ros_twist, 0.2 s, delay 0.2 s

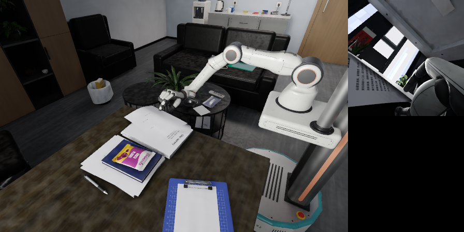R 709 265 764, 16 87 -46, 11 45 89, 26, tips 22 33 177, 21 100 178, 9 62 106, -14 57 94, -30 56 85. Camera 173 1021 1416, 42 -68 -60, -86 -51 -1

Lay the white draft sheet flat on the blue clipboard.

twist: {linear: {x: 0.005, y: 0.017, z: -0.001}, angular: {x: 0.00, y: 0.00, z: 0.00}}
gripper: {position: 0.026}
thumb: {thumb_x: 0.000, thumb_y: 0.000, thumb_z: 0.000}
index: {index_x: 0.000, index_y: 0.000, index_z: 0.000}
middle: {middle_x: 0.000, middle_y: 0.000, middle_z: 0.000}
ring: {ring_x: 0.000, ring_y: 0.000, ring_z: 0.000}
little: {little_x: 0.000, little_y: 0.000, little_z: 0.000}
